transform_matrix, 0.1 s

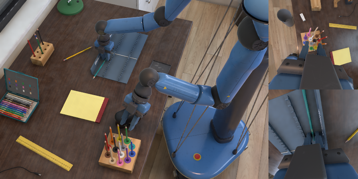R 545 -331 18, 2 3 -100, 83 -56 0, 16. L 506 236 245, 45 34 -83, 68 -73 7, 32. Base. Camera 564 850 1357, -8 -57 -82, -98 18 -2
right matrix: 0.557 0.830 0.020 0.545 0.830 -0.557 0.032 -0.331 0.038 -0.001 -0.999 0.018; gripper: 0.016
left matrix: 0.577 0.683 0.448 0.506 0.599 -0.727 0.336 0.236 0.555 0.074 -0.829 0.245; gripper: 0.032
base: 0.000 0.000 0.000

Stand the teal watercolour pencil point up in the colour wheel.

right matrix: 0.557 0.830 0.021 0.545 0.830 -0.557 0.032 -0.330 0.038 0.000 -0.999 0.017; gripper: 0.000
left matrix: 0.578 0.683 0.448 0.506 0.599 -0.727 0.336 0.236 0.555 0.074 -0.829 0.245
